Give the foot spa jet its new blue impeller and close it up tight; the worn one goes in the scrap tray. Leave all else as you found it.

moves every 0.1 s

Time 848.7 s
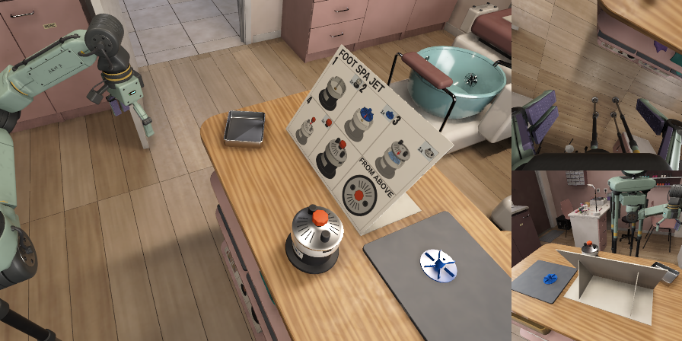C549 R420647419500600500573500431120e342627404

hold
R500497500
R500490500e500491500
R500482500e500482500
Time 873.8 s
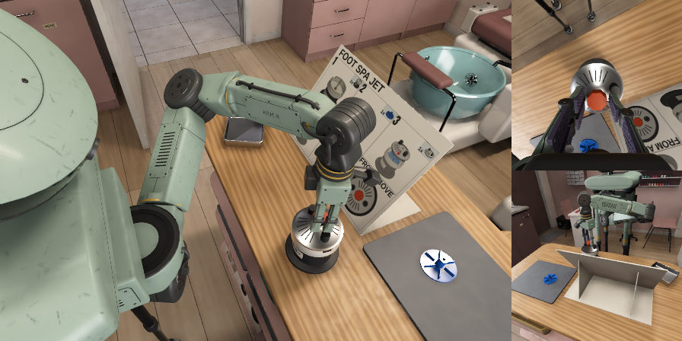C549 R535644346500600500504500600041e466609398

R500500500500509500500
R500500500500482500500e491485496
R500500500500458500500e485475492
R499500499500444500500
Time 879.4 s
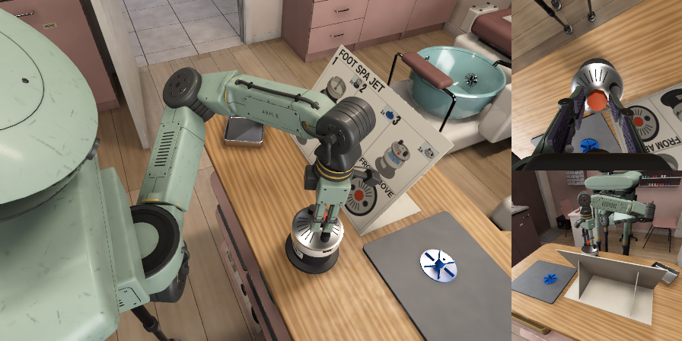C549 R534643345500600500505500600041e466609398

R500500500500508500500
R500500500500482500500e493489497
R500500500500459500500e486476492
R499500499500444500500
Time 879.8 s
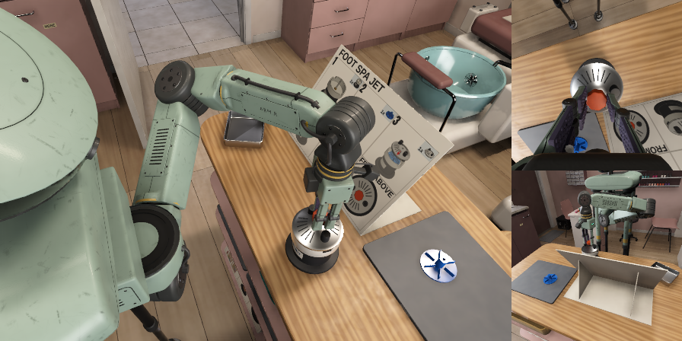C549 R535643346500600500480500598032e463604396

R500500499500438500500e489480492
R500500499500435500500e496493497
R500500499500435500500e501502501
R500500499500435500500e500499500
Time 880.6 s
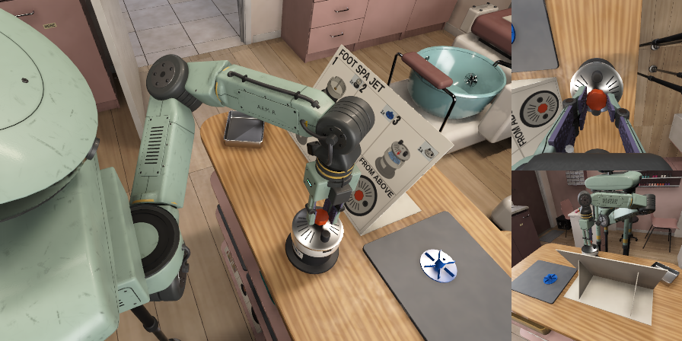C549 R534643346500600500409500459032e460599394

R500500499500436500500e501500500
R500500499500436500500e499497499
R500500500500436500500e499498499
R500500500500437500500e500501500
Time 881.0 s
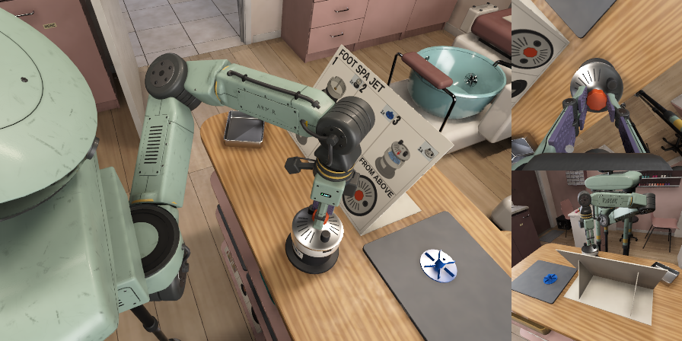C549 R534643346500600500476500403032e460598394

R500500500500437500500e502505502
R500500500500436500500e500500500
R500500500500436500500e499497499
R500500500500437500500e499499500
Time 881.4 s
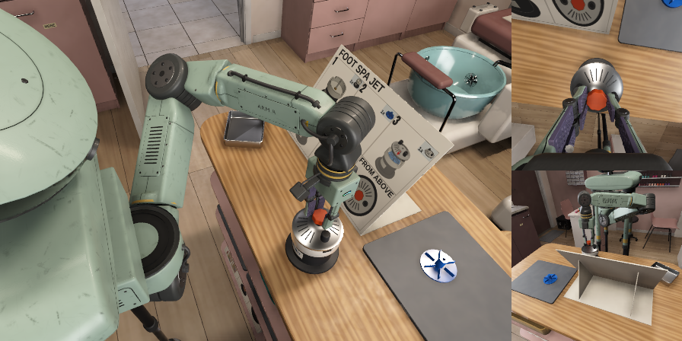C549 R535643346500600500561500420032e460598394

R500500500500437500500e501503502
R500499500500436500500e500501501
R500499500500437500500e500500500
R500499500500439500500e498496498
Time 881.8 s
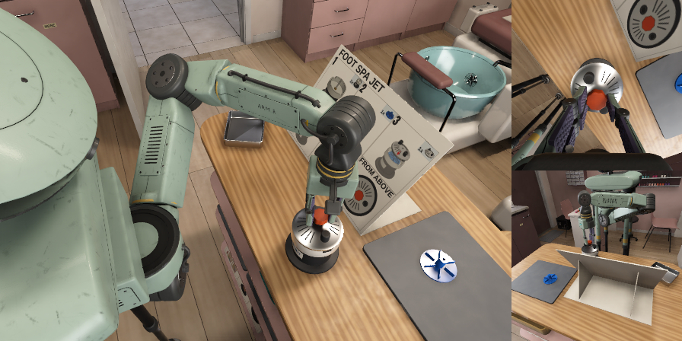C549 R535643346500600500600500498032e460598394

R500499500500450500500e496492496
R500499500500463500500e499499500
R500499500500479500500e502505502
R500500500500492500500
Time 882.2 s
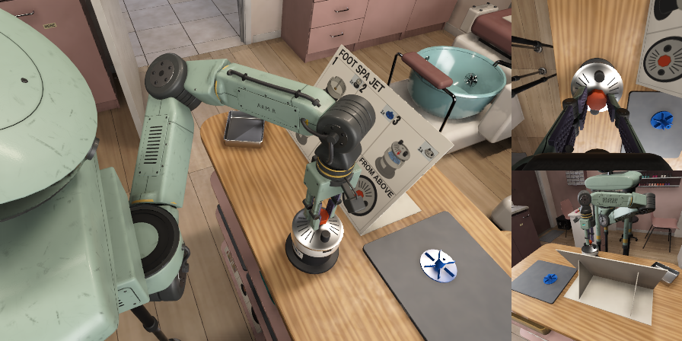C549 R535643346500600500591500542032e460598394

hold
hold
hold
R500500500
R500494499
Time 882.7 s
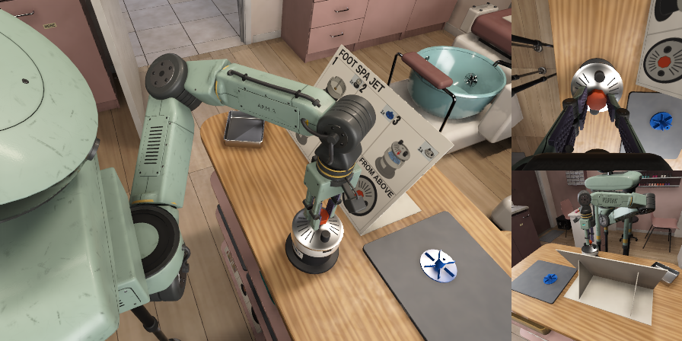C549 R535643346500600500591500542032e460598394

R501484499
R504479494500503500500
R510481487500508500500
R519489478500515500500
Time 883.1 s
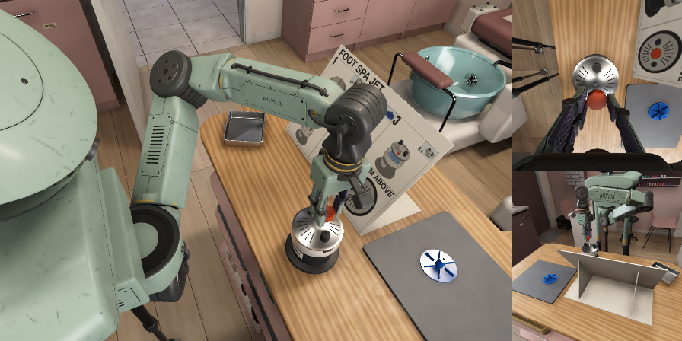C549 R536636343500600500593500537033e463595392

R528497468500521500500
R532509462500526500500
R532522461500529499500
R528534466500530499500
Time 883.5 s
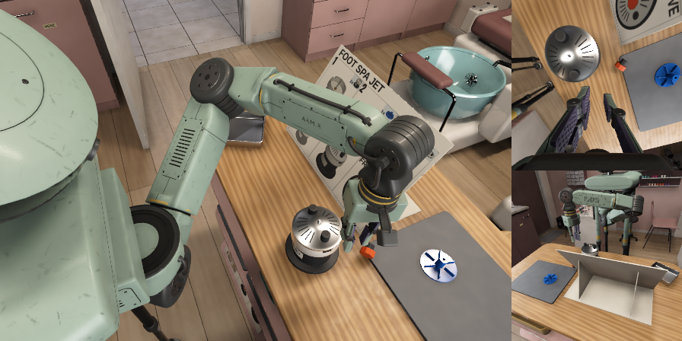C549 R550640327499600500600501498023e483597388

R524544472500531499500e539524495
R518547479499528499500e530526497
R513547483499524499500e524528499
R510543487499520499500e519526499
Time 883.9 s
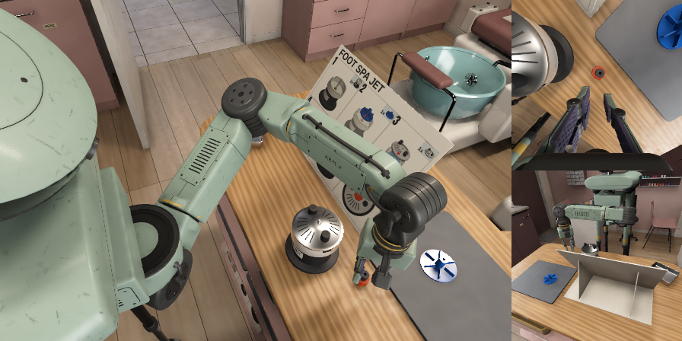C549 R557656320499600500594501465023e498607386

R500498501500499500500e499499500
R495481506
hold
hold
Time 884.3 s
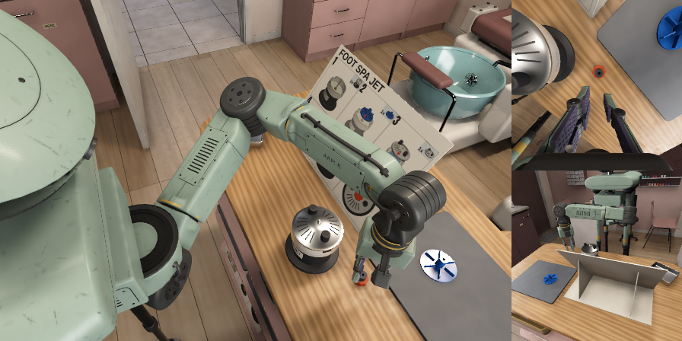C549 R556656320500600500594500466023e497607386

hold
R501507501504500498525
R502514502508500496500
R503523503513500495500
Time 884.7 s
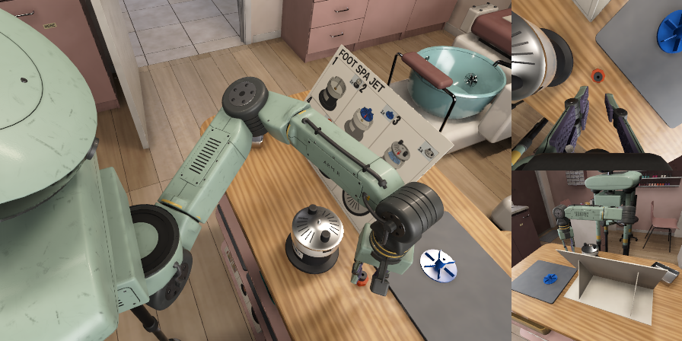C549 R557659320502600506594500466027e498606386

R504526504515500494500
R503522504514500495500
R502516503511500496500e511499492
R501508501506500497500e507503497
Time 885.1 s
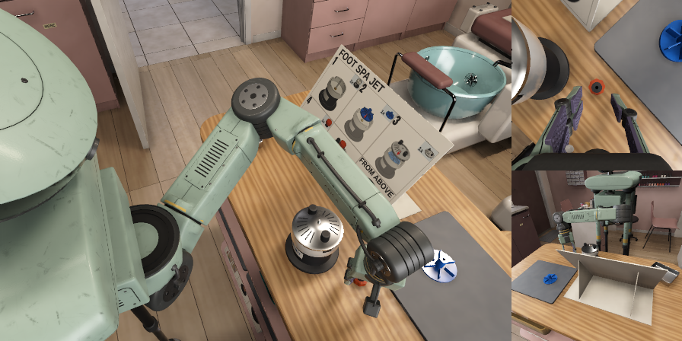C549 R558668322508597524594501466048e503604382

hold
R500500500
hold
hold
R501507502500500500495
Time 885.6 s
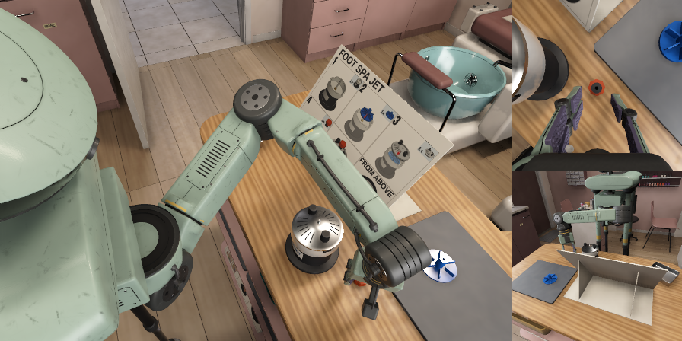C549 R558669322510596526594500466048e503605381

R501513504
R501516505
R501513505
R501511504
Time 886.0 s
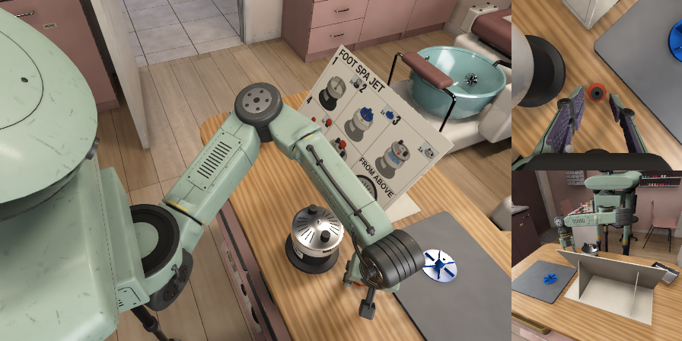C549 R559675324510596526594500466043e503607383

R501508503
R501505501
hold
hold
R500500500500500500484
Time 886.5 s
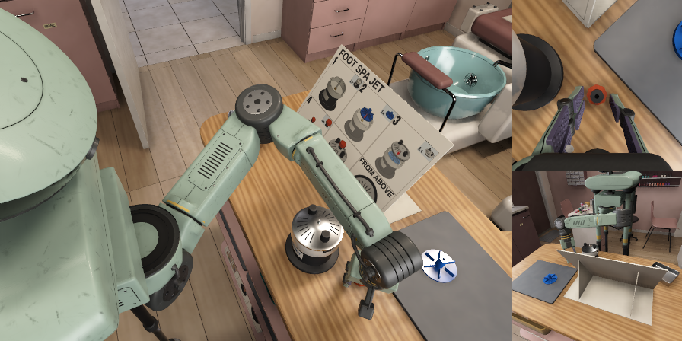C549 R559676324510596526594500466043e504609383

hold
hold
hold
hold
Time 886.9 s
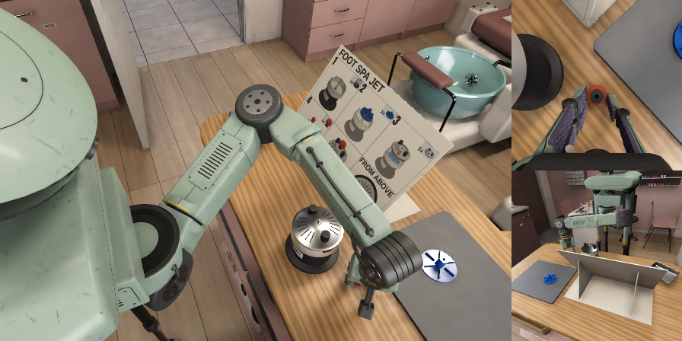C549 R559676324509596526594500466033e504609383

hold
R500500500500500500494
hold
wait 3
R501489499500508502500
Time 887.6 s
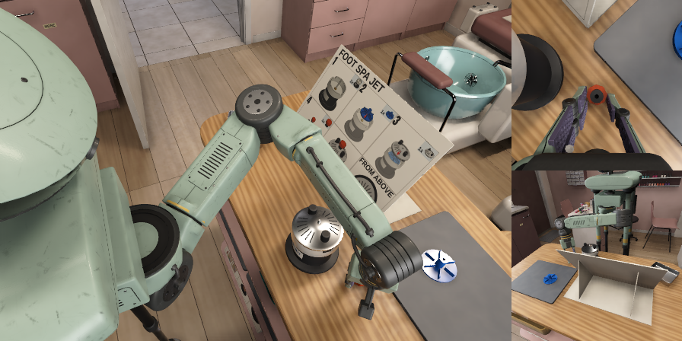C549 R559676324509596526594500465032e504609383

R502479498501516504500
R504474497502524506500e499489496
R506475495504530507500
R508480493504535507500
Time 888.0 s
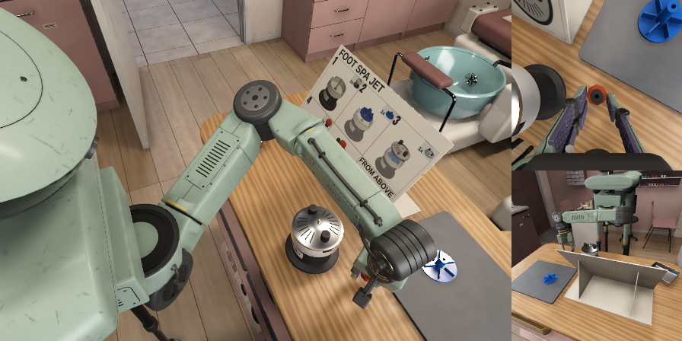C549 R561666323511596526575509434032e503606382

R509486492505536507500
R511491492505538507500e508501494
R512493491506538506500e508501494
R511495491506538505500e507503495
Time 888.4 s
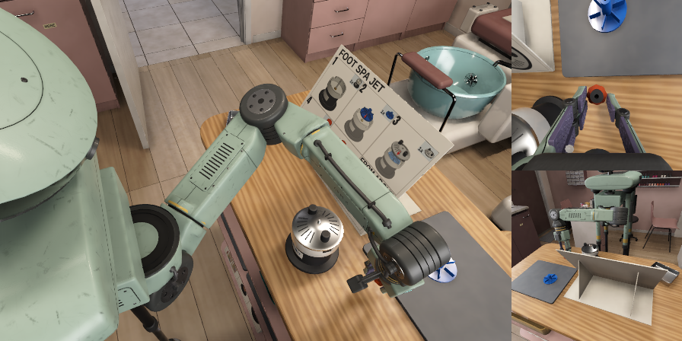C549 R565662319515595526530520407032e507606380

R511496491506539506500e508504495
R512497491507538506500e508503495
R512496491507537506500e508502494
R511496490508538505500e507501494
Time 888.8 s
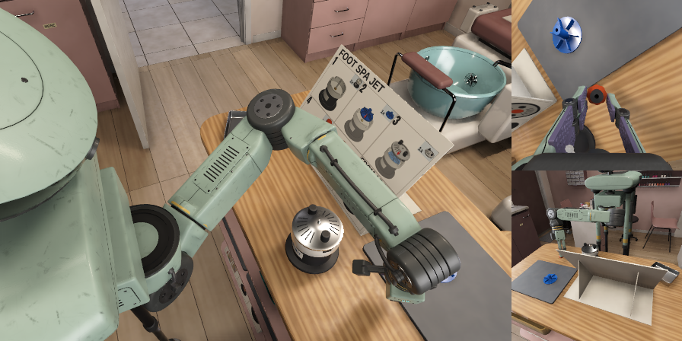C549 R570661316520595525483529406032e510607377

R511496491509538505500e506501495
R512497491510538504500e506499494
R512498491510537504500e506501495
R511498491511536503500e505499495
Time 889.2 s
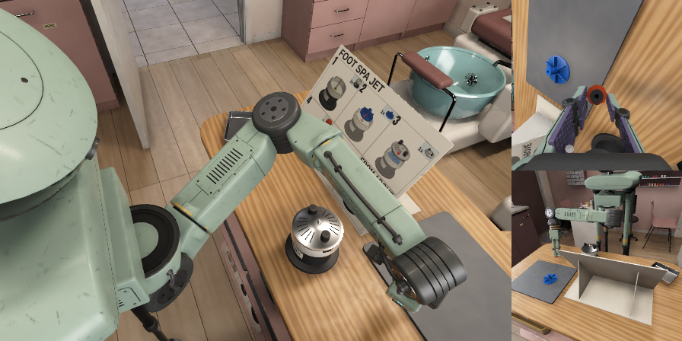C549 R575659312528593525432537437032e513607375

R512499490512537502500e504498495
R512499490514536501500e503496495
R511500491515535500500e502496496
R512500491516535499500e502496496
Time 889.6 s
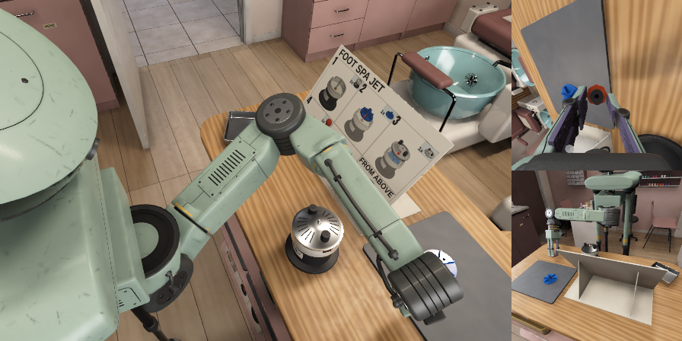C549 R580659308539588526411544486032e514606373

R512501491517534498500e504504498
R512502491519533496500e507510498
R511503492521531495500
R511504492523530493500e505503496
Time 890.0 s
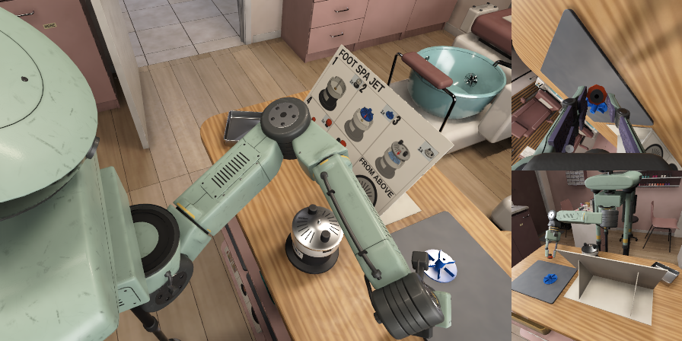C549 R584660305553580528417544533032e517608372

R511505491524528491500e506505495
R511506491525525490500e507503493
R511507492527523489500e509505492
R511507492529522489500e510501488
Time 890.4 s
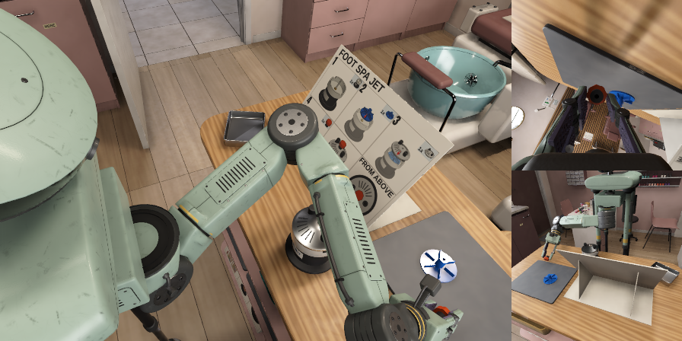C549 R590663301576558530445530578032e519609369

R511508492530520489500e512502486
R509508493527515490500e513505486
R507511494523512492500e512505485
R505514496515507495500e510504486
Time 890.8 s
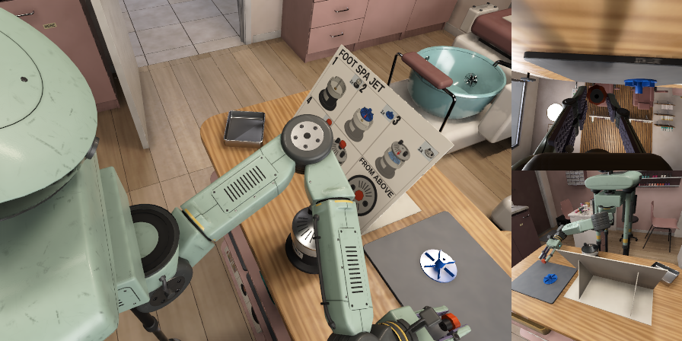C549 R593667299588537531466504594032e525611363

R502514498508503497500
R500510499503501499500
hold
hold
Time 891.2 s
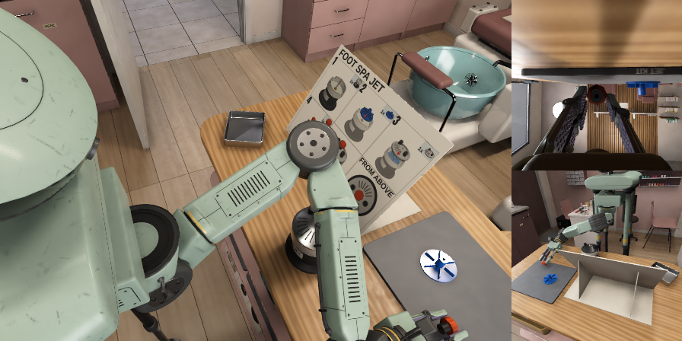C549 R594670298589534531467500594032e527612361

hold
R501502500
R500504500501500499500
R500505500
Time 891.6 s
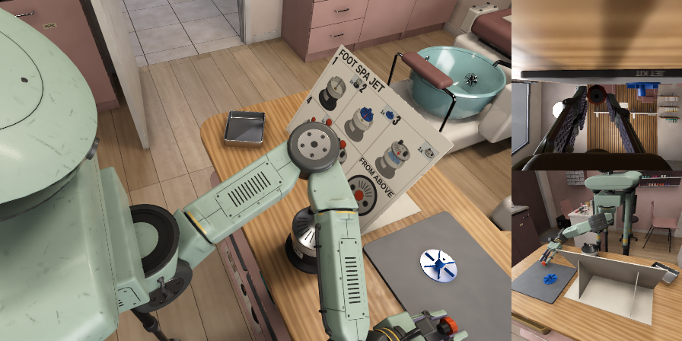C549 R594671298589533531467500594032e527612360

R500504500500500498500
R500504500500500498500
R499505500
hold
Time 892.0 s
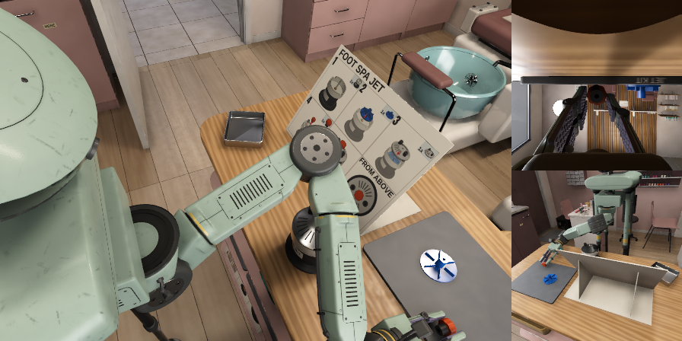C549 R594673298590531531467500594032e528614360

R500501500500500500514
R500501500500500500509
hold
hold
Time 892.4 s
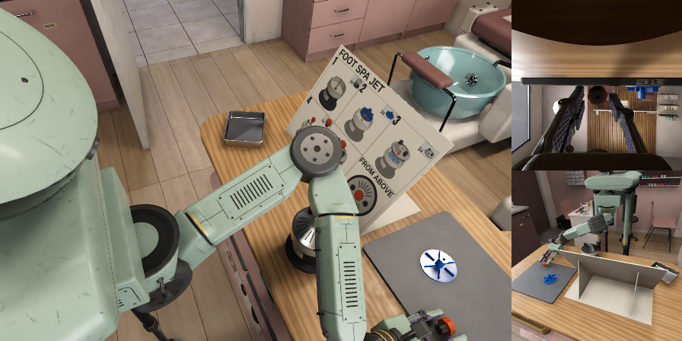C549 R594673298590531531467500594042e528614360

hold
hold
R501499500499500504504
R501498501498500508500
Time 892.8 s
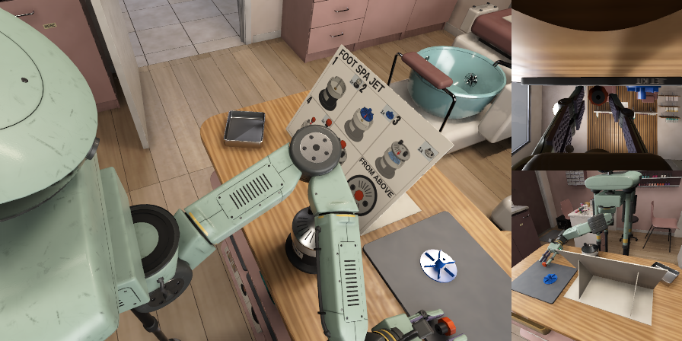C549 R594673298589534531467500594043e528614360

R502497502496500513500
R503497502494500517500
R504497502494500519500
R503497502494500519500
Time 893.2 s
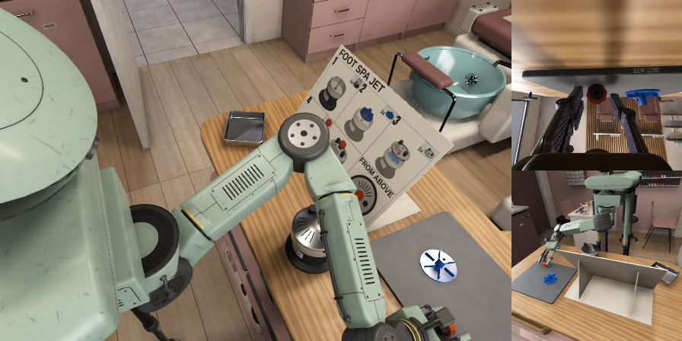C549 R595672299578556528467499594046e524611365

R503498501493500519500
R503498501493500519500
R503499501493500519500
R503499501494500519500
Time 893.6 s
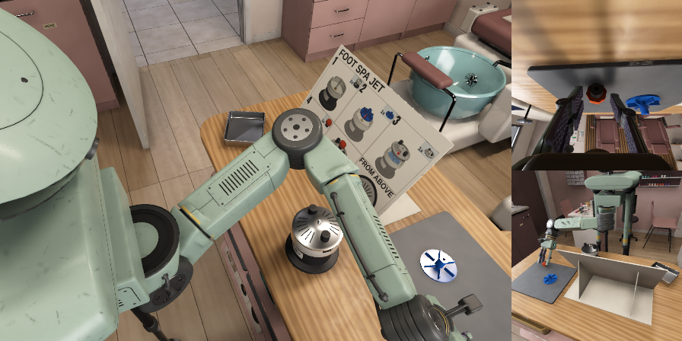C549 R596671300562575522467500594046e521611368

R503500501494500519500e502503499
R503500501494501519500
R503500501493500519500
R503500501493500519500
